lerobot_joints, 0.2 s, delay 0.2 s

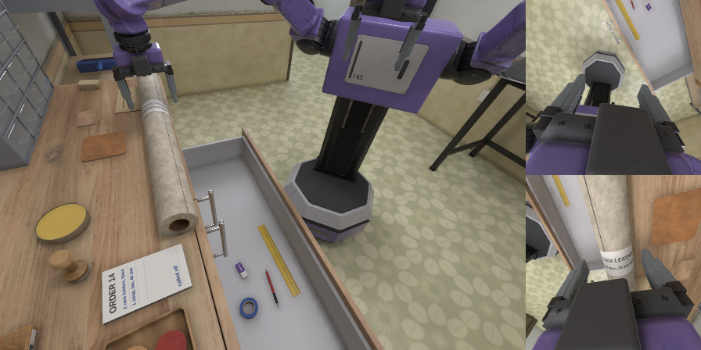R joints 132 17 -31 51 42 -97 -50, 567 -531 587, 0 0 -100, 70 -71 0, 94. L joints 137 5 79 72 94 122 -155, 421 -53 729, 0 0 -100, 0 -100 0, 94. Torso joints 550. Camera 981 -84 899, -66 -22 -72, -37 93 5
{"right_j1.pos": 132.0, "right_j2.pos": 16.9, "right_j3.pos": -31.2, "right_j4.pos": 50.6, "right_j5.pos": 42.4, "right_j6.pos": -96.8, "right_j7.pos": -50.4, "right_grip.pos": 100, "left_j1.pos": 136.7, "left_j2.pos": 4.5, "left_j3.pos": 79.3, "left_j4.pos": 72.3, "left_j5.pos": 93.7, "left_j6.pos": 122.5, "left_j7.pos": -155.3, "left_grip.pos": 100, "t1.pos": 550.3}

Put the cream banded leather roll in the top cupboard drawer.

{"right_j1.pos": 128.9, "right_j2.pos": 16.9, "right_j3.pos": -30.6, "right_j4.pos": 53.4, "right_j5.pos": 40.6, "right_j6.pos": -89.3, "right_j7.pos": -54.3, "right_grip.pos": 100, "left_j1.pos": 136.7, "left_j2.pos": 4.5, "left_j3.pos": 79.3, "left_j4.pos": 72.3, "left_j5.pos": 93.7, "left_j6.pos": 122.5, "left_j7.pos": -155.3, "left_grip.pos": 100, "t1.pos": 550.3}
